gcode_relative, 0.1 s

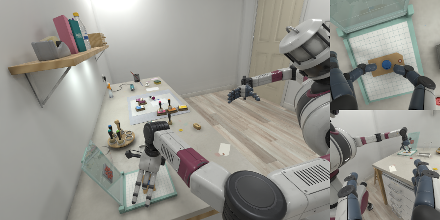R 531 -214 161, -1 100 -7, 100 1 -7, 126, tips 0 -75 145, 23 74 147, 0 74 147, -23 74 147. L 797 406 28, 25 17 -95, 42 -91 -5, 34, tips 0 27 129, 23 -102 129, 0 -25 131, -23 -102 129. Camera 461 718 541, 50 -75 -43, -86 -50 -11

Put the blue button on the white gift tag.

T2 G91 G1 X0.5 Y-0.6 Z-5.0
